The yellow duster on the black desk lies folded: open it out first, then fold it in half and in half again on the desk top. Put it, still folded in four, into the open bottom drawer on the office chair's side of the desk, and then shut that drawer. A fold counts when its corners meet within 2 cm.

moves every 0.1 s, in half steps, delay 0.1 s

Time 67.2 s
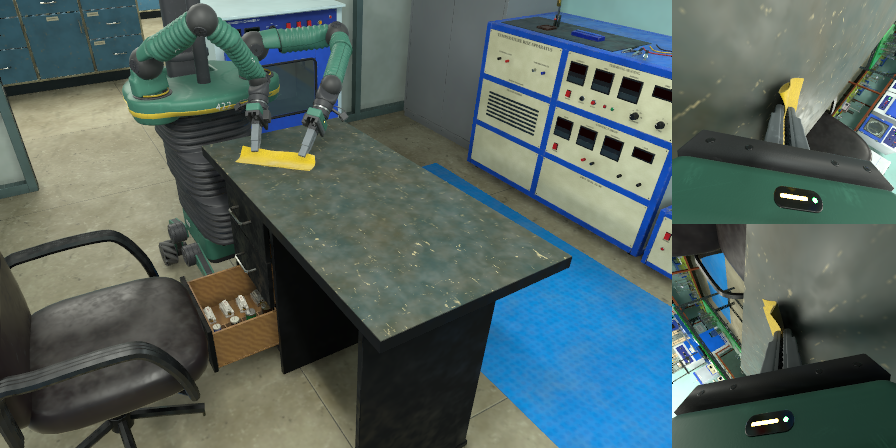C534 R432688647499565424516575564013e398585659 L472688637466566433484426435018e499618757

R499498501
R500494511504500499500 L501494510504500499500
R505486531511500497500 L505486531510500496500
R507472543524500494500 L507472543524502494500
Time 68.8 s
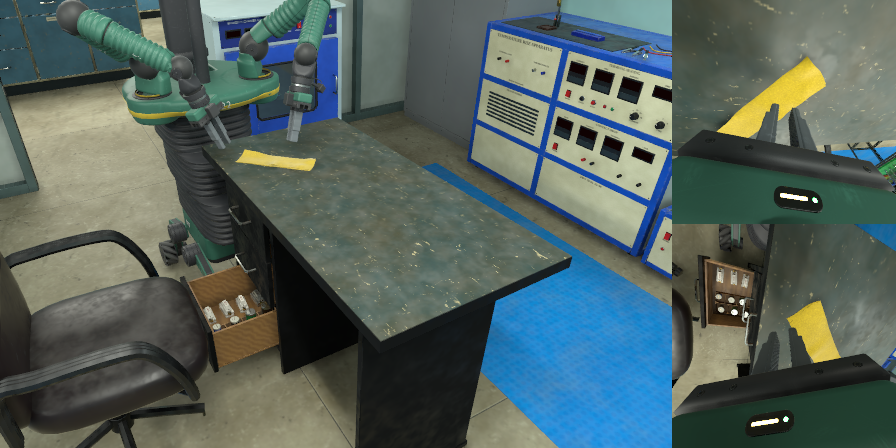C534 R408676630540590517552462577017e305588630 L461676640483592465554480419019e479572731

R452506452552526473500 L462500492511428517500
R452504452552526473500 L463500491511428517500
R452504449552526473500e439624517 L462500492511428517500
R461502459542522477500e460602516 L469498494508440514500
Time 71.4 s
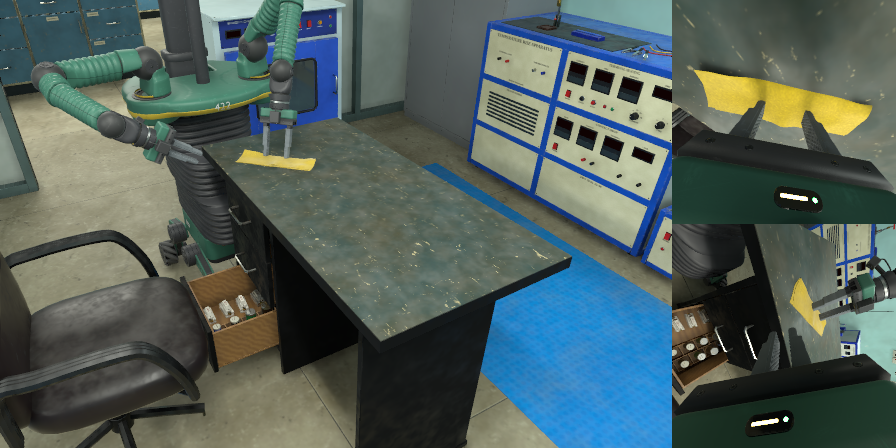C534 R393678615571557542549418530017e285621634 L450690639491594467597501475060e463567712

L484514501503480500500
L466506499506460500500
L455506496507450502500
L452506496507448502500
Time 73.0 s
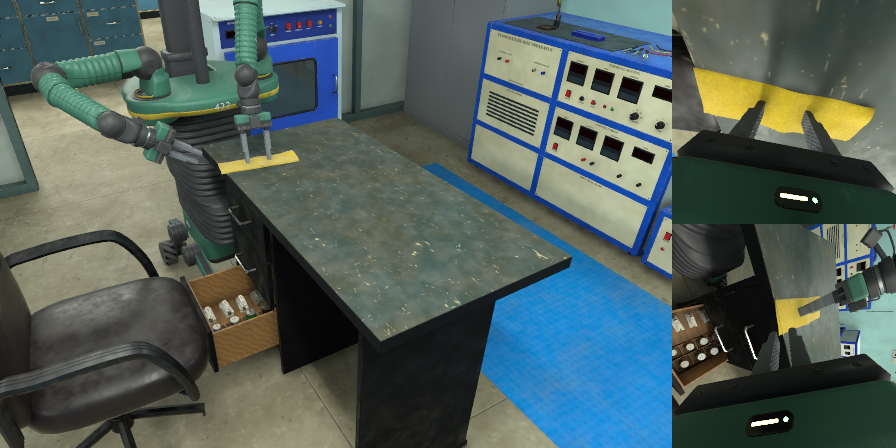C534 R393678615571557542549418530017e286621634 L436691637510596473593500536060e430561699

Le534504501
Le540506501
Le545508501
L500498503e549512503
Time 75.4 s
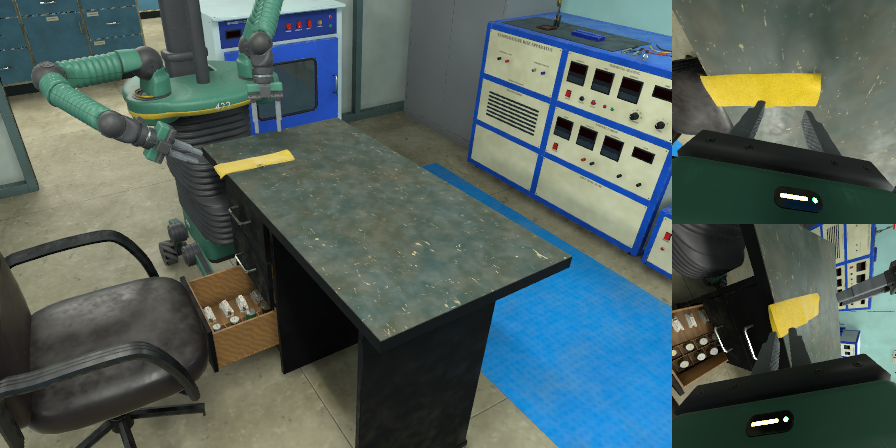C534 R393678615571557542549418529017e285621634 L444670645505596474598500519060e453557724

hold
hold
hold
L504498504
hold
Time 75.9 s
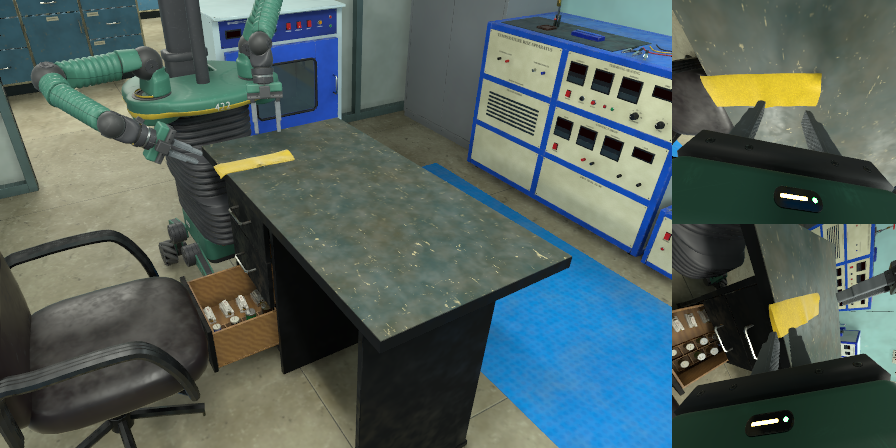C534 R393678615571557542549418530017e285621634 L444670645505597474598500519060e453557724

hold
hold
R511518509507500487538 L539494526500510500500
R521538516515500475500 L578490550500520500500
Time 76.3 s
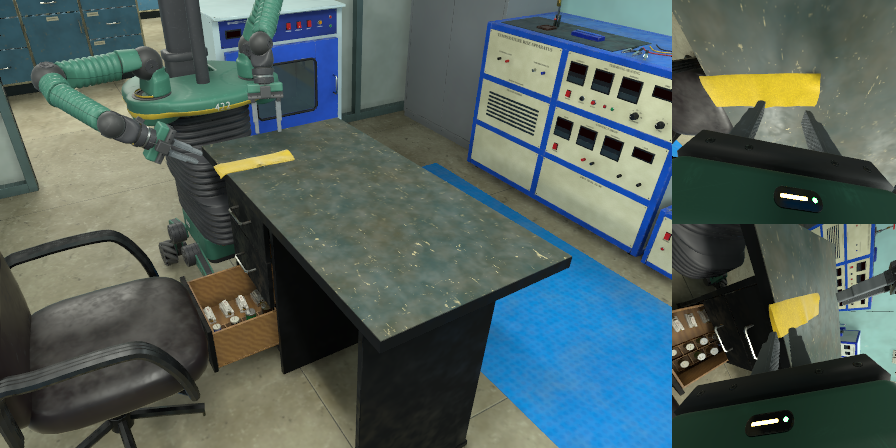C534 R394679615573554543546416528020e285624634 L447669647504597474599500516060e454556726

R526546519518500472500 L596490563500524500500e553514579
R525544518518500472500 L596490563500524500500
R526538519513500476500 L596490563500524500500
R529530519510500482500 L596490563500524500500
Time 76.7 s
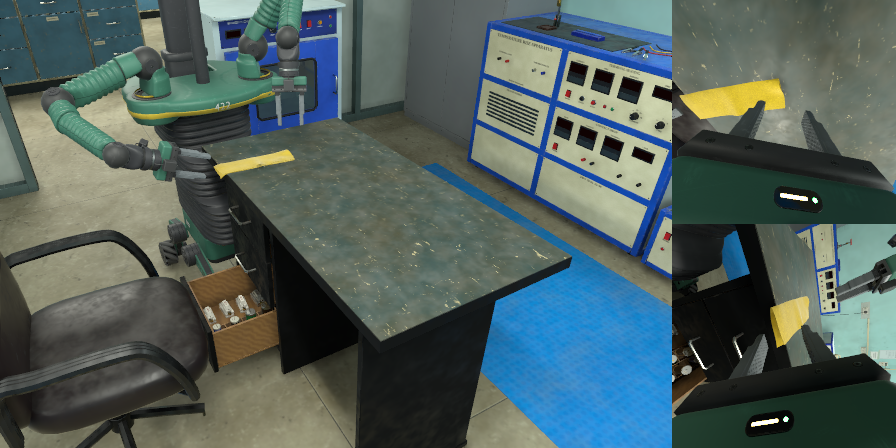C534 R399689618581533549528405517055e287644635 L467668659500596474600500499060e465560744

R529518519 L596488563500524500500
R529510519503502497500 L596490563501524501500
R529504519e509514497 L595490562501524499500e541552566
R526502519 L595490562501524499500
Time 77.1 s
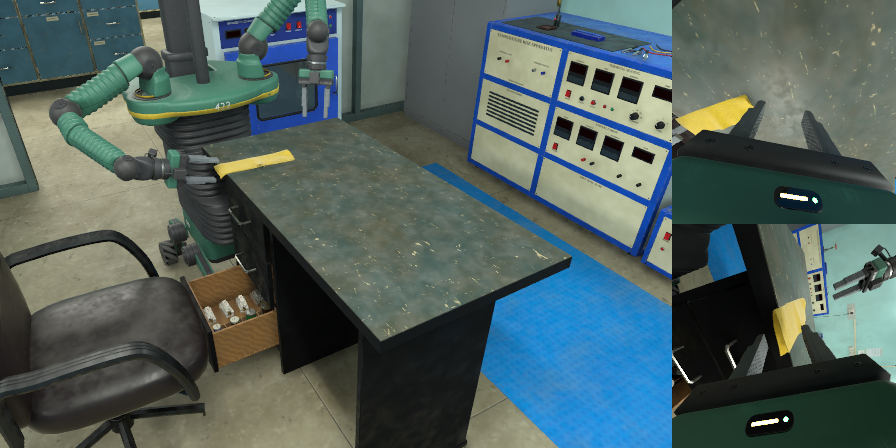C534 R406692622583527549524404514055e290650634 L487666671495596474598501481060e474570760

R515498513 L596490563501524499500
L596490563501524499500
L595490562501524499500
L595490562501524499500
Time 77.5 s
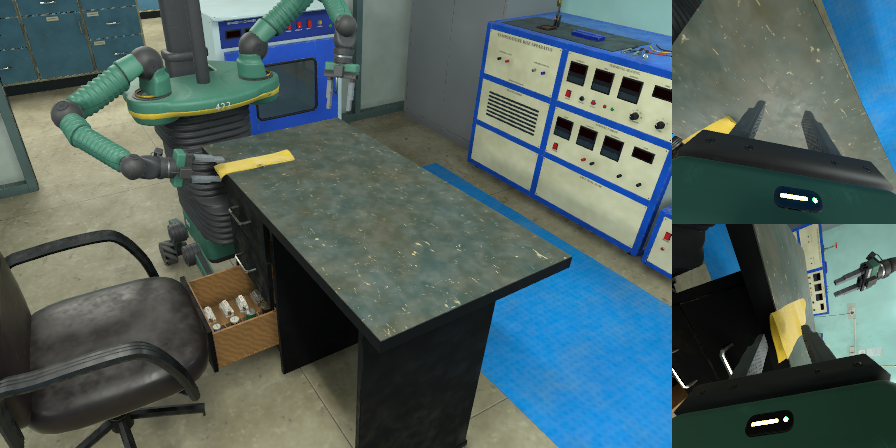C534 R408692624583528549524404514055e291651634 L507664684490596475593500464060e480580769

R500498500 L595490562501524499500e528548515
L589492559501522499500
L556494538501514499500
L521496516
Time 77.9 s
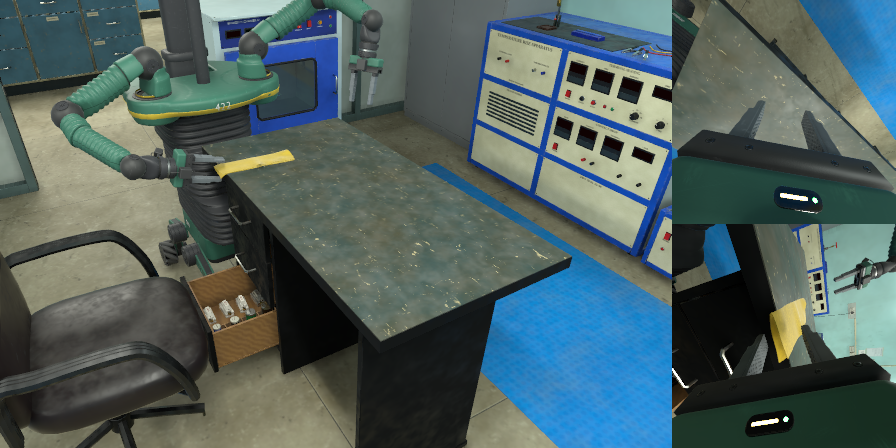C534 R408692623583528549524404514055e291651634 L523662695486596477587501451060e484588772

hold
hold
hold
hold
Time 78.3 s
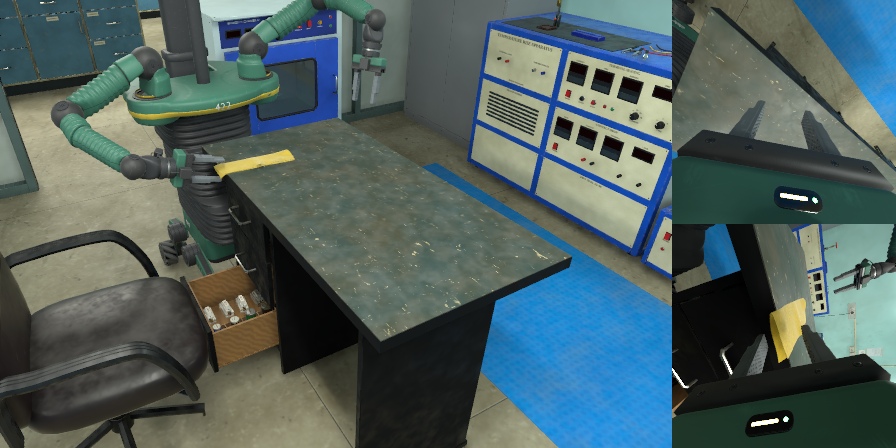C534 R408692623583528549524404514055e291651634 L524662695487597478587500451060e484588771

hold
L496496498
hold
hold
hold
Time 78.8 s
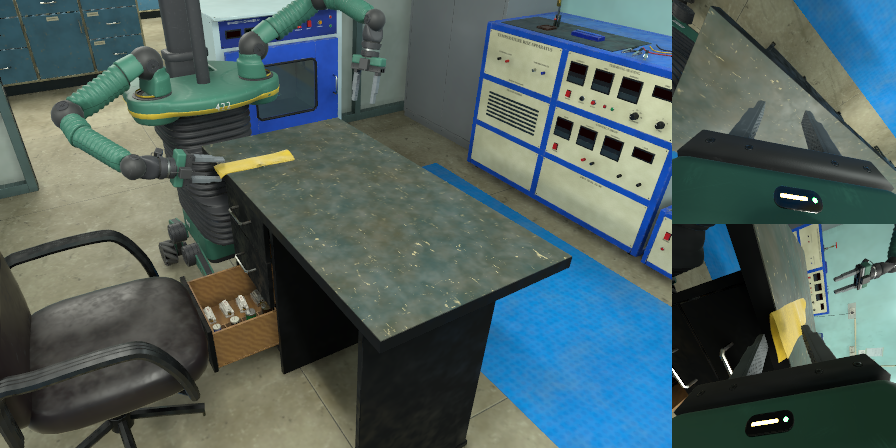C534 R408692623583528549524404514055e291651634 L524662695487597478587500451060e484588771

R499496501500500500460
R499496501500500500460
R499498501499500499460
R499498501499500499461
hold
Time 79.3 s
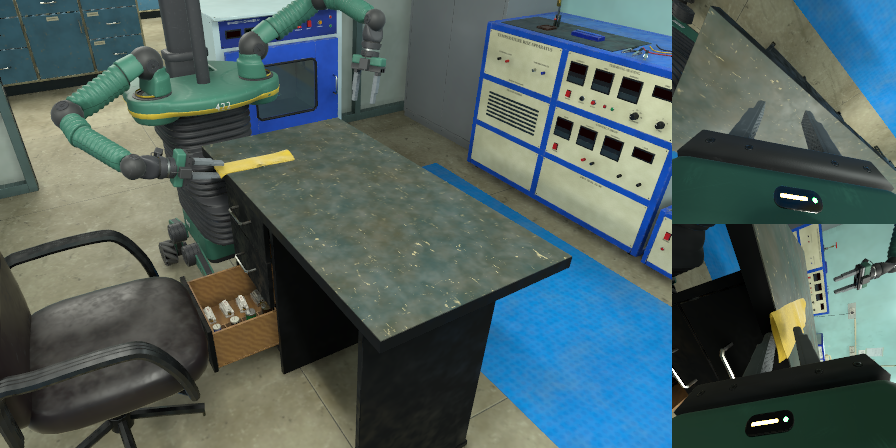C534 R408692623583528549524404514017e291651634 L524662695487597478587500451060e484588771

hold
hold
hold
R503486503491500517500
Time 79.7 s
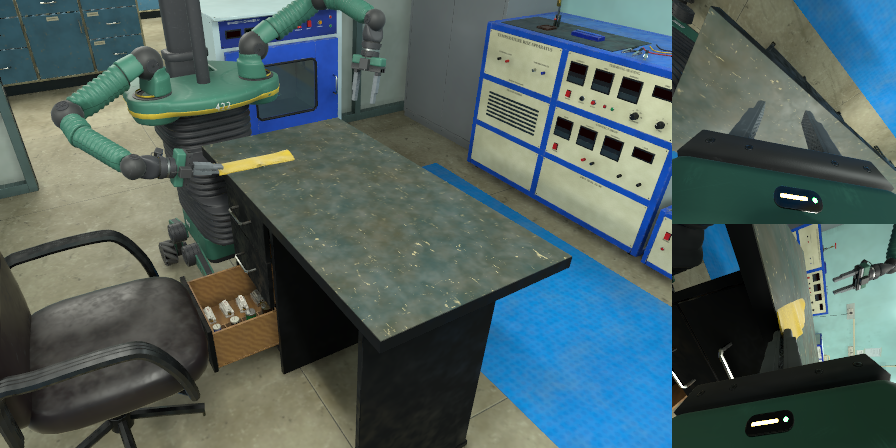C534 R408692624583527549523404514003e291651634 L524662695487597478587500451060e484588771

R507470504481500532500
R510460507476500539500
R511458509476500539500
R518454510476500539500e543358473
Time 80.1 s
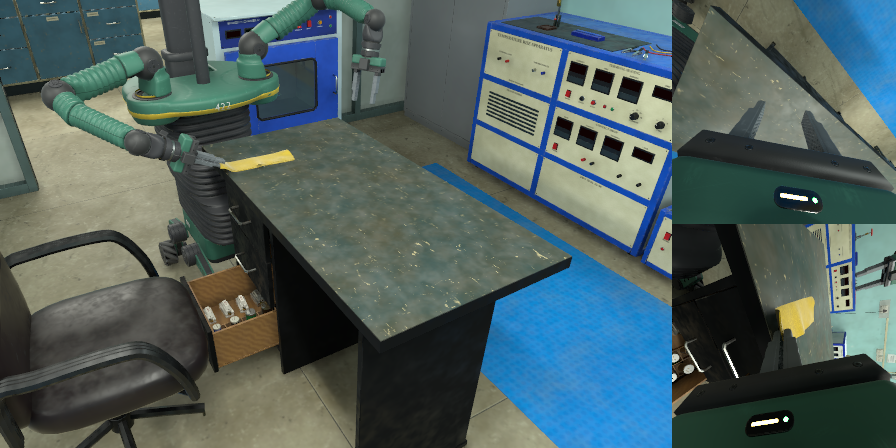C534 R410685625573554543547416528003e293625627 L523662695487597478587500451060e484588771

R527448513478500538500e564354480
R535446519478500538500e585348491
R542448524478500540500e609348504
R550458527473502545500e635354520
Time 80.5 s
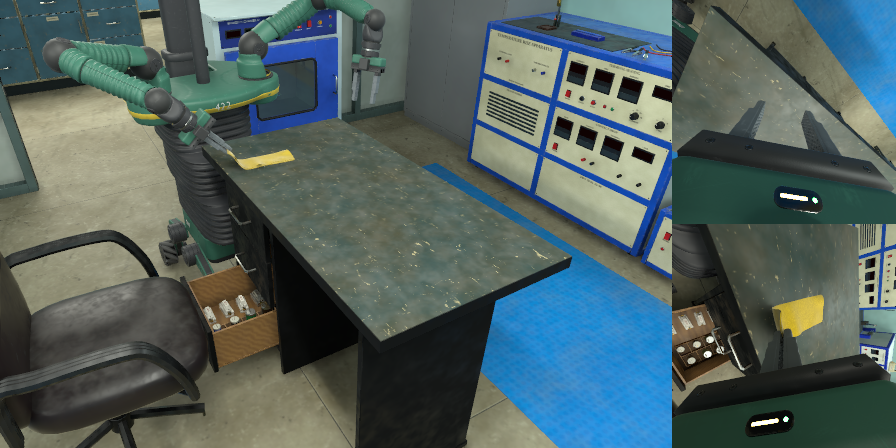C534 R417675628553578532568438539003e310594625 L523662695487597478587500451060e484587771

R553468527472506549500e656368536
R554474528470508550500e664392551
R553476527470508550500e667426557
R554484528470506553500e666466552
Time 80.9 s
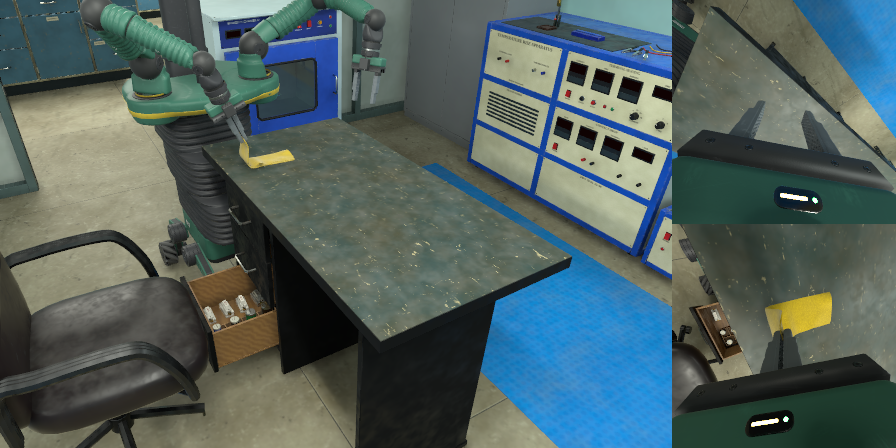C534 R429670633522597513586475545003e343571634 L524662695487597478587500451060e484587771

R554494528472506552500e667504542
R554510528472506552500e667538537
R553524527473504550500
R553532527473504550500
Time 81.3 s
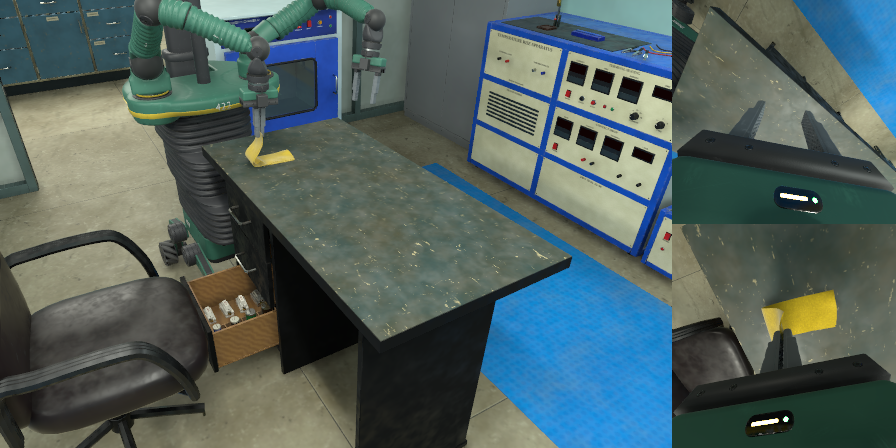C534 R441671639485599494589516542003e377577642 L524662695487597478587500451060e484587771

R550530527476504548500
R529520519484502532500
R505510509
hold
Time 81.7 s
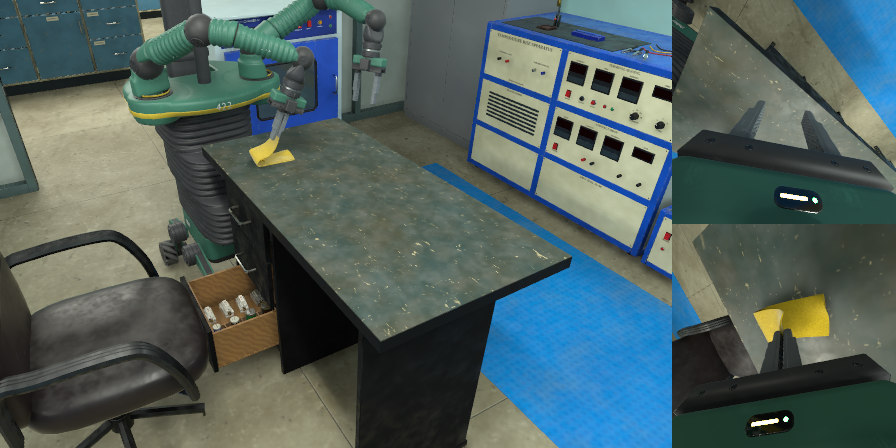C534 R449675643462591483583541537003e398592652 L524663695487597478587500451060e484587771

hold
hold
hold
hold
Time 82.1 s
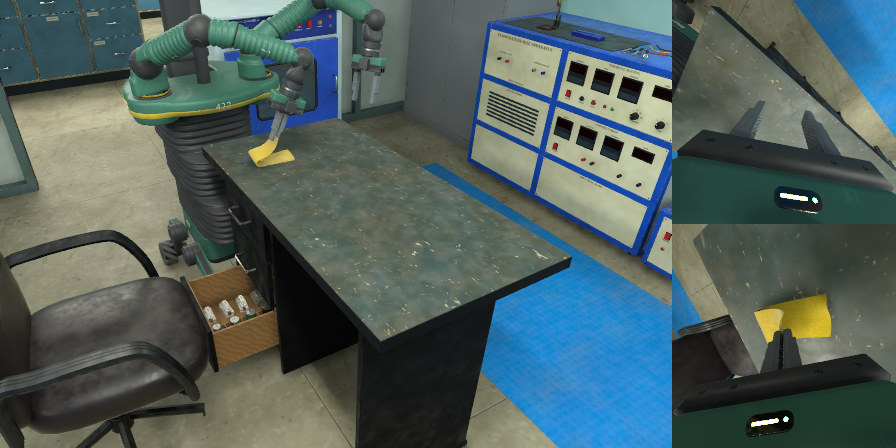C534 R448676643463591484583541537003e398592652 L524662695487597478587500451060e484587771

R496500501
hold
hold
R497498500
hold
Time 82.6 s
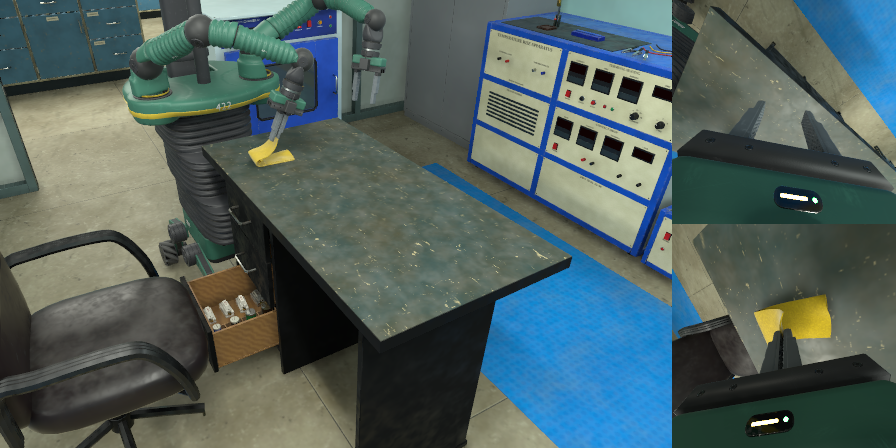C534 R448676643463591484583541537003e398592652 L524662695487597478587500451060e484587771

hold
R510512510500502497500
R522528518
R528534521502502496500
R525534518502504496500
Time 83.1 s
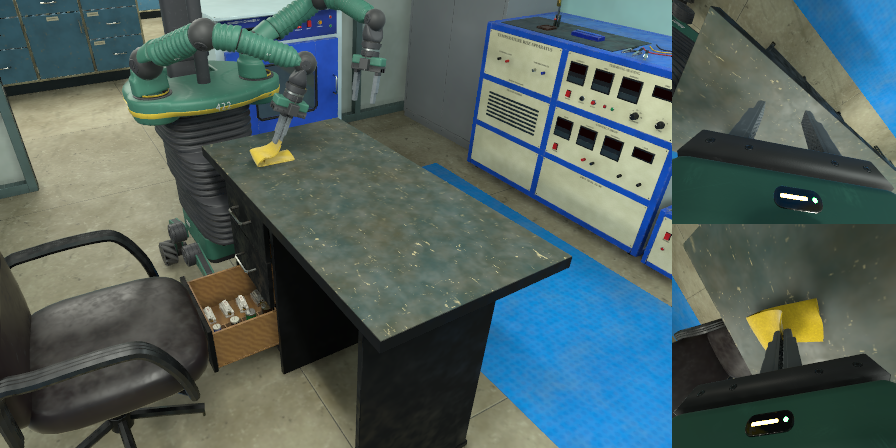C534 R452681646464592485584540536003e401596653 L524662695487597478587500451060e484587771

R519530515
R514526512500502497500
R510524510
R506520506
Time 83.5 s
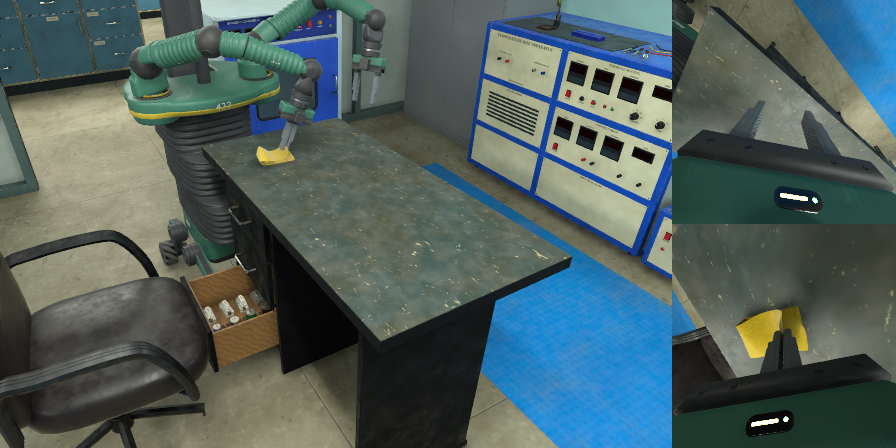C534 R456688648465592486586538535003e405601655 L524662695487597478587500451060e484587771

R503510503
R499502501
hold
hold
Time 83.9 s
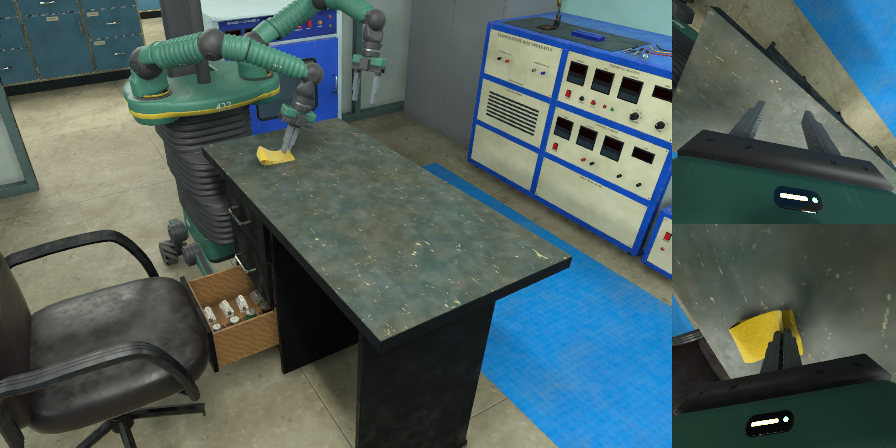C534 R456689649465593486586538535003e405602656 L524662695487597478587500451060e484587771

hold
hold
hold
R497496500
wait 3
R503496503500496497500
R508496506502494496500
hold
